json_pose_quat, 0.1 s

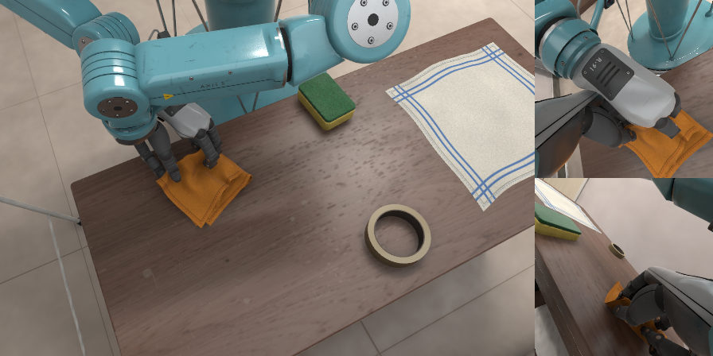R 417 100 525, 11 26 -96, 36 89 28, 1, tips 16 40 123, 22 55 126, 4 56 125. L 471 60 537, 23 42 -88, 42 77 48, 1, tips 16 -35 125, 26 -50 125, 4 -51 126. Camera 711 302 1099, -44 -15 -89, -32 95 0
{"right": {"position": [0.417, 0.100, 0.525], "rotation": [0.028, 0.190, 0.972, 0.137], "gripper": 0.001, "thumb": [0.016, 0.040, 0.123], "index": [0.022, 0.055, 0.126], "middle": [0.004, 0.056, 0.125]}, "left": {"position": [0.471, 0.060, 0.537], "rotation": [0.062, 0.238, 0.939, 0.241], "gripper": 0.001, "thumb": [0.016, -0.035, 0.125], "index": [0.026, -0.050, 0.125], "middle": [0.004, -0.051, 0.126]}}

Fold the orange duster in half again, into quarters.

{"right": {"position": [0.419, 0.105, 0.531], "rotation": [0.028, 0.194, 0.971, 0.137], "gripper": 0.000, "thumb": [0.017, 0.055, 0.117], "index": [0.020, 0.043, 0.120], "middle": [0.004, 0.050, 0.122]}, "left": {"position": [0.474, 0.067, 0.544], "rotation": [0.056, 0.234, 0.943, 0.229], "gripper": 0.000, "thumb": [0.018, -0.059, 0.116], "index": [0.020, -0.036, 0.119], "middle": [0.005, -0.041, 0.121]}}
